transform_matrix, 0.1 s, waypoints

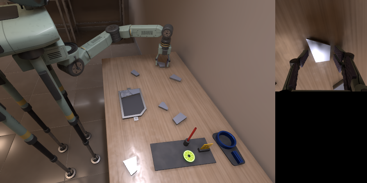R 828 -123 24, 0 0 -100, 81 -59 0, 70. Base. Camera 181 -772 650, 38 57 -72, 84 -54 2
matrix: 0.586 0.810 0.001 0.828 0.810 -0.586 -0.005 -0.123 -0.003 0.003 -1.000 0.024; gripper: 0.070
base: 0.000 0.000 0.000

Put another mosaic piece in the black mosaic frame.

matrix: 0.589 0.808 0.005 0.828 0.808 -0.589 -0.001 -0.123 0.002 0.004 -1.000 0.024; gripper: 0.048
base: 0.000 0.001 0.000
